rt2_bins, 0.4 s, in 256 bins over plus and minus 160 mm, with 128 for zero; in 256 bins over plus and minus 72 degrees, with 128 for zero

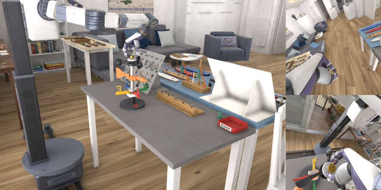R 441 -470 319, 0 0 -100, -72 69 0, 37, tips 15 21 124, 24 73 125, 6 73 126, -10 41 66, -21 39 60. L 419 402 512, 5 -13 -99, -94 -35 0, 0, tips 15 -38 125, 16 -56 126, 6 -44 74, -10 -40 66, -22 -39 59. Base. Camera -224 -1683 598, 49 80 -36, 85 -52 0

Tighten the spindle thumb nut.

0 128 128 128 128 128 128 196 128 131 127 128 125 128 128 125 127 128 128 128 128 128 127 128 128 128 128 128 128 254 128 128 128 128 128 128 128 128 128 128 128 128 128 128 128 128 128 128
